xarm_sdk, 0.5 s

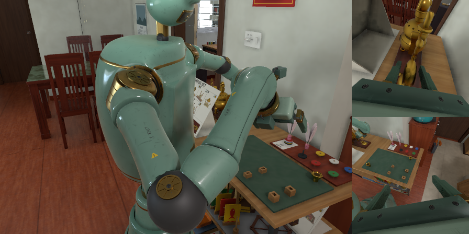R 409 -106 416, 38 61 -69, 92 -35 20, 110. L 237 759 119, -56 62 -55, 75 66 -1, 46. Base. Camera 327 -773 720, -27 87 -41, 96 29 -1
right.set_servo_cartesian([409.3, -106.5, 415.8, 164.2, -44.2, 80.2])
right.set_gripper_position(850)
left.set_servo_cartesian([237.2, 758.7, 118.7, -179.0, -56.6, 130.7])
left.set_gripper_position(359)
base.move(0.0, 0.0, 0.0)

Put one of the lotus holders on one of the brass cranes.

right.set_servo_cartesian([409.3, -106.7, 415.9, 164.2, -44.2, 80.2])
left.set_servo_cartesian([238.6, 756.0, 122.5, -179.1, -56.6, 130.7])
base.move(0.0, -0.1, 0.0)
